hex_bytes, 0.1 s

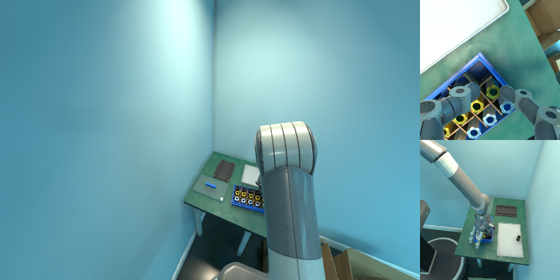R 329 753 452, 14 99 3, 53 -5 -85, 28, tips 0 -27 176, 30 101 173, 0 24 178, -30 102 173. Base. Camera 1637, 0 61 79, 100 0 0

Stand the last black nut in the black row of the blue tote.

8E37587D581E828719CFB8007F080180082A7E08008008008008317DB800800800
